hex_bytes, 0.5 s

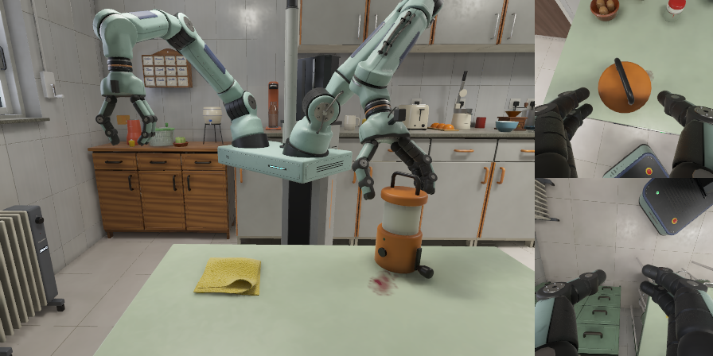R -394 90 820, 1 100 0, 100 -1 -1, 58, tips 0 -41 176, 15 39 178, -15 40 178. L 284 177 603, 11 85 -51, -98 0 -20, 112, tips 0 68 176, 15 -66 178, -15 -66 178. Camera 345, 0 25 97, 100 0 0

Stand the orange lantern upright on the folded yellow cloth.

8008008008008008009F48008008008008008008008008007F77FEA08800800800439800800800800800800800800800
